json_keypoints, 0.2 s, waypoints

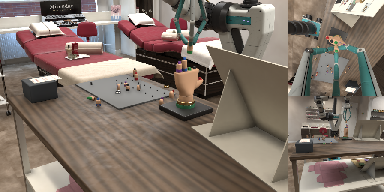R 415 37 1111, 2 0 -100, 97 -23 2, 14, tips 0 -14 198, 14 6 199, -8 6 197. Base. Camera 1196 757 1285, -59 -74 -33, -78 63 -2
{"arm": {"points": [413.2, 37.0, 1231.2, 399.1, 40.6, 1110.9, 431.7, 32.7, 1111.5], "thumb": [0.0, -13.6, 197.7], "index": [14.4, 6.0, 198.5], "middle": [-8.3, 6.2, 197.3]}, "base": [0.0, 0.0, 0.000]}

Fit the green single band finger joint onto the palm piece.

{"arm": {"points": [411.5, 38.1, 1206.3, 403.7, 40.6, 1086.1, 423.2, 35.9, 1086.4], "thumb": [0.0, -3.1, 194.4], "index": [-5.8, -4.9, 190.5], "middle": [3.5, 0.5, 192.8]}}
